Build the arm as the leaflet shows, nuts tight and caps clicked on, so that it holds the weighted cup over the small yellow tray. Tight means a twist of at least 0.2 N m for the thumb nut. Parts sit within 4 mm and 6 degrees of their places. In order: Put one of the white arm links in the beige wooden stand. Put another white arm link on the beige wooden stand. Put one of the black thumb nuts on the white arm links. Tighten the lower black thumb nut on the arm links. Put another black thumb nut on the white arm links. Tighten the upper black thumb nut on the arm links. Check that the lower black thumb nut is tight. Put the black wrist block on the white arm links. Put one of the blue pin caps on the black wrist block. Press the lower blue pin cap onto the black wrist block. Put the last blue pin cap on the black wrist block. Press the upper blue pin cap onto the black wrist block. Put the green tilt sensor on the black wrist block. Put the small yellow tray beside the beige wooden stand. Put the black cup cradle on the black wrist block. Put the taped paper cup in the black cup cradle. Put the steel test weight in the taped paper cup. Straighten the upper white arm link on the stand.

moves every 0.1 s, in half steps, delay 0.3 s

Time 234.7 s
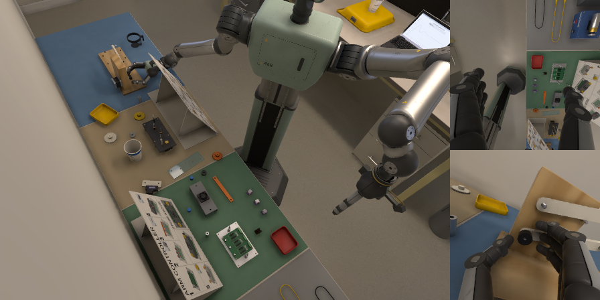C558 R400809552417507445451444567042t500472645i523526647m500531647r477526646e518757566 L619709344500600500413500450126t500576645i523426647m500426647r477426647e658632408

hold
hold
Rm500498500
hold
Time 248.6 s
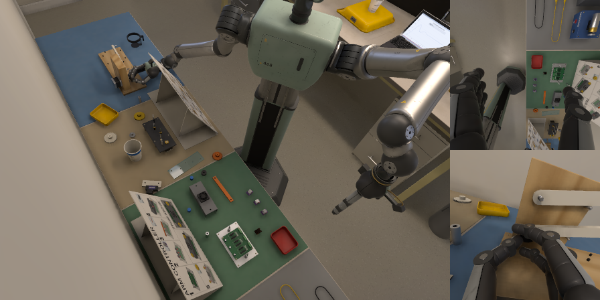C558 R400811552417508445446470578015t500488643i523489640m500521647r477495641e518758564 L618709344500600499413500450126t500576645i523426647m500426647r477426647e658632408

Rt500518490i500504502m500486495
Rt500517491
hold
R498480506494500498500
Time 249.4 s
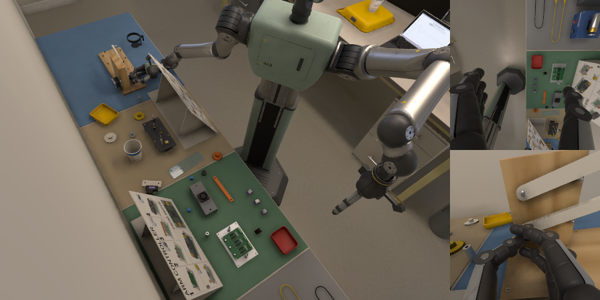C558 R401811551417508445445506583011t500490642i523487638m500519646r477495641e516759562 L619709344500600500413500450126t500576645i523426647m500426647r477426647e659632408

R494478511482502494500
hold
hold
R503498502500500500500
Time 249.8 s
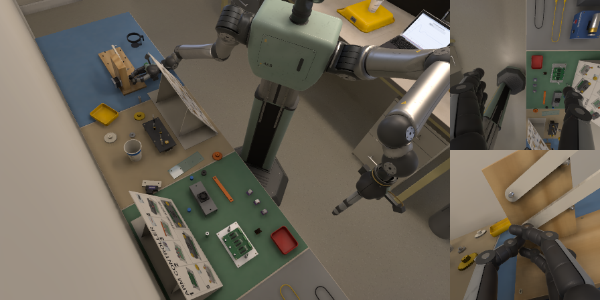C558 R401812550417508445450532580009t500492642i523485637m500518646r477495641e516761560 L619709344500600500413500450126t500576645i523426647m500426647r477426647e659632408

hold
Rt500514492i500507504m500487496r500497500
Rt500509495
Rt500507497
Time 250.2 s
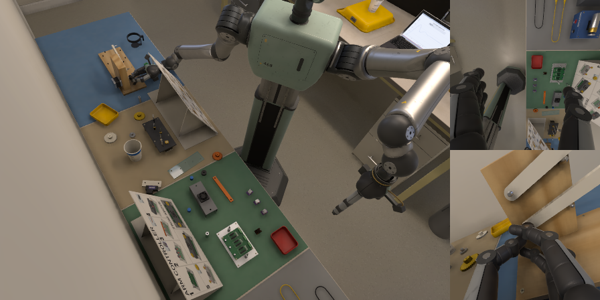C558 R401812550417508445450533580006t500494641i523485637m500517646r477495641e515761560 L619709344500600500413500450126t500576645i523426647m500426647r477426647e659632408

R502500501500500500500t500507497m500489497
Rt500508497
Rm500488496
R499498502
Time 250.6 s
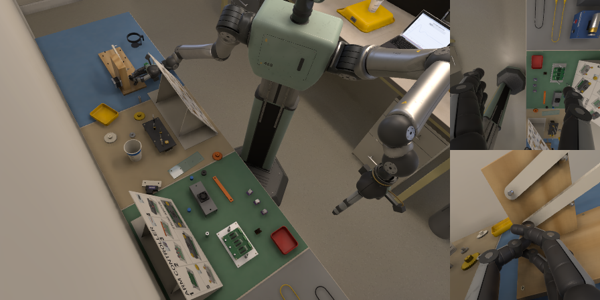C558 R402812550417508444450534580000t500501637i523488638m500514645r477493641e515761560 L619709344500600500413500450126t500576645i523426647m500426647r477426647e658632408

R502500501t500507496m500488495
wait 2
Rm500488496
Rt500506496
Rt500502497i500506503m500491497r500503501
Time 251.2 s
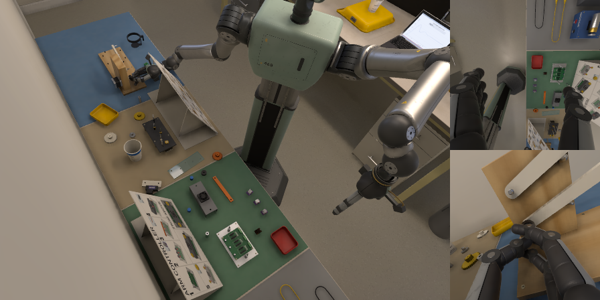C558 R402812550417508444450534580000t500503638i523489639m500514646r477492641e516761560 L619709344500600500413500450126t500576645i523426647m500426647r477426647e658632408

Rt500489502i500515505m500500499r500515504
Rt500474506i500529507m500510500r500527505
R499498502i500535508m500514501r500523504
Rt500476505i500537508m500514501r500516502
Ri500539509m500510501r500516501
Ri500540509m500503500r500514500
Rt500496501i500540509m500499500r500512500
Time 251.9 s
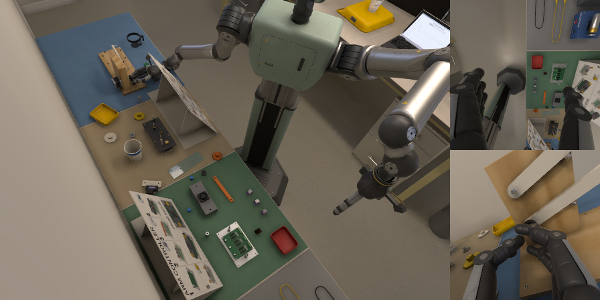C558 R403812549418508444449534579017t500486642i523495638m500520646r477512645e516761559 L619709344500600500413499450126t500576645i523426647m500426647r477426647e658632408

Rt500499501i500543509r500508500
Ri500547509m500497500
Ri500551509r500502501
Rt500501500i500553508
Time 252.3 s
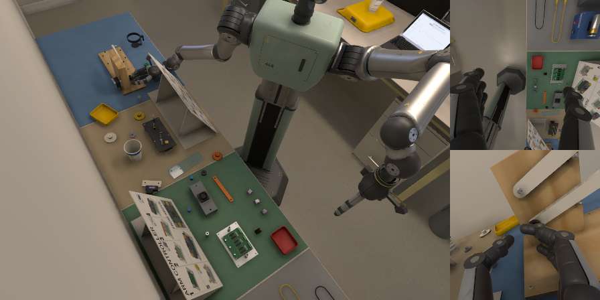C558 R404811548418507443448533579038t500472644i523502637m500528647r477528646e516761559 L620710344499600500413499450126t500576645i523426647m500426647r477426647e659632408

Ri500557507m500498499r500499500
Ri500559507m500497499r500497500
Ri500561507r500496500
R492504517500504500500r500496500
R500496510500500500500m500496499r500496500
R505494509i500560505
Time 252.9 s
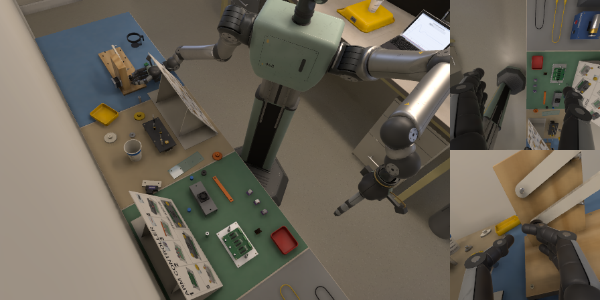C558 R404811547418507443448533579037t500472645i523504638m500527647r477531647e516761559 L620710344499600500413499450126t500576645i523426647m500426647r477426647e659632408

R504494518i500557504m500492498
R505494529i500556503m500488498
R506494538i500555502m500485497
R506490545i500555501m500483496
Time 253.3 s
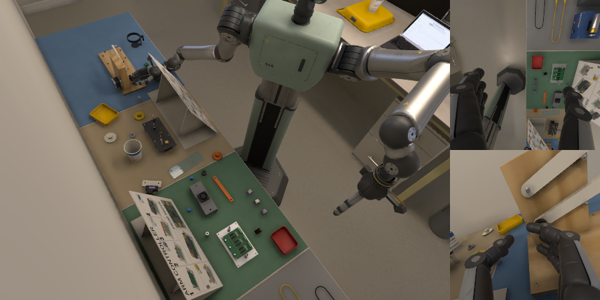C558 R406811546419507442447532578043t500472645i523512642m500533648r477526647e519762559 L619709344500600500413499450126t500576645i523426647m500426647r477426647e658632408

R505488552m500481496
R502486537i500531500
Ri500479501m500501501
Ri500464501m500507502
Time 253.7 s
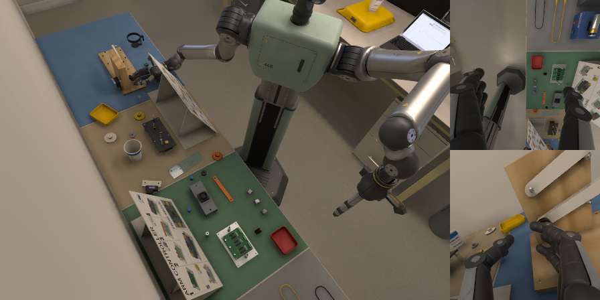C558 R408810548419508442447532578040t500473645i523528647m500530647r477525647e521761560 L619710343500600500413500450126t500576645i523426647m500426647r477426647e659632409

hold
R503498500i500482498
hold
hold
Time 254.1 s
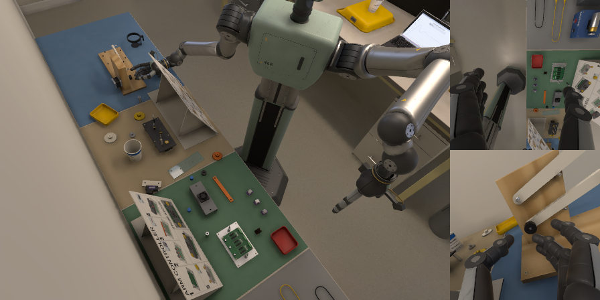C558 R408808554418507443448533579030t500473645i523543648m500521646r477525647e521760562 L619709345500600499413500450126t500576645i523426647m500426647r477426647e658632408

R502500507m500501500
hold
hold
hold
